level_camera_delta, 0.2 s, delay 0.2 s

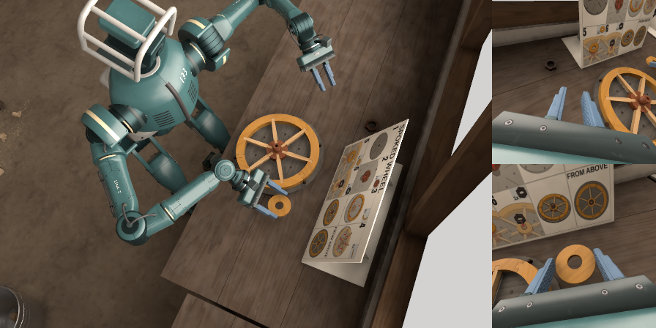R -50 1216 443, 74 59 -33, -41 0 -91, 70. L 127 1144 823, 36 65 -67, -88 0 -48, 28. Base. Camera 2081, -11 90 43, 99 12 0

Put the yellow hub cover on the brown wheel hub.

R498491601500500500491 L500500500
